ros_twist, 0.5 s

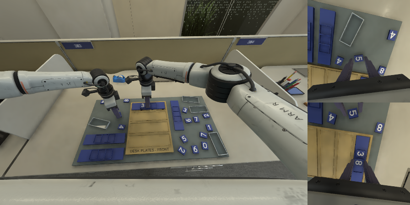R 538 38 65, 0 0 -100, 100 5 0, 37. L 478 219 48, 0 0 -100, 92 39 0, 44. Base. Head 0 52. Camera 145 0 573, 61 0 -79, 0 -100 0

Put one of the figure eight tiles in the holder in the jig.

right_twist: {linear: {x: 0.003, y: -0.006, z: -0.020}, angular: {x: 0.00, y: 0.00, z: 0.02}}
right_gripper: {position: 0.034}
left_twist: {linear: {x: 0.002, y: 0.002, z: -0.020}, angular: {x: 0.00, y: 0.02, z: 0.02}}
left_gripper: {position: 0.044}
cmd_vel: {linear: {x: 0.000, y: 0.000}, angular: {z: 0.000}}
head: {pan: 0.00, tilt: 0.00}
